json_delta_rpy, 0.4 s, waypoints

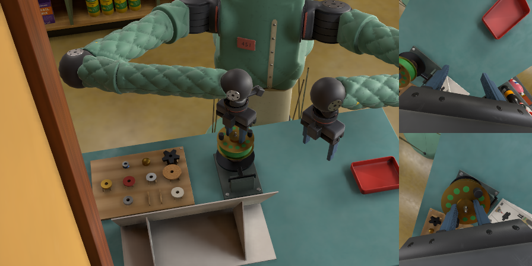R 622 -25 144, 0 0 -100, 50 86 0, 37. L 689 214 203, 0 0 -100, 62 79 0, 75. Camera 1808 104 1514, -65 -13 -75, -16 99 -4

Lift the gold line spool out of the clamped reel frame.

{"right": {"position": {"x": 1.4, "y": -0.1, "z": 79.9}, "grip": 0.24}, "left": {"position": {"x": -0.1, "y": 0.1, "z": 0.0}, "rotation": {"roll": 0.1, "pitch": 0.0, "yaw": 0.1}}}
